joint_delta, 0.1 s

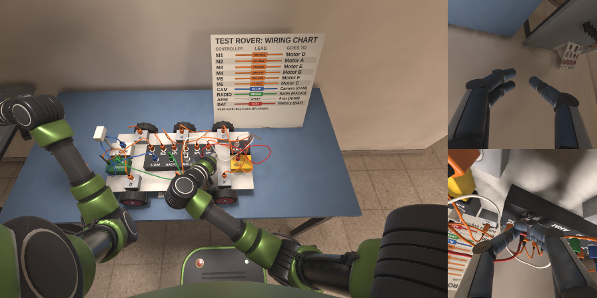R joints -57 2 103 112 97 118, 470 64 936, 67 6 -74, -39 88 -28, 0, tips 0 -10 145, 12 -4 141, -12 12 147. L joints 30 15 118 128 72 96, 551 608 1159, 67 56 -49, -52 82 23, 21, tips 0 20 146, 12 -19 147, -12 -19 146. Torso joints 658. Base. Head -1 60. Camera 99 0 1647, 50 -1 -87, -3 -100 0

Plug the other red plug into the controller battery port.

R501500490503497507501t500523488i500493496m500473486 L500501500500500500501i500500500m500500500 B500500500
